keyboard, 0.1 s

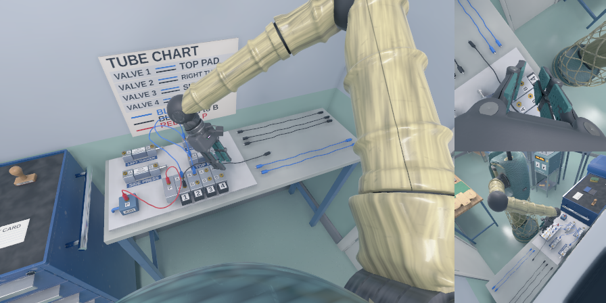R -23 584 498, 48 87 -12, -50 15 -85, 28. Base. Head -18 47. Camera 763, 0 73 68, 100 0 0

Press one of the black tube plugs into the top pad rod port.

> d17 f7 w16 k2 q5 l4
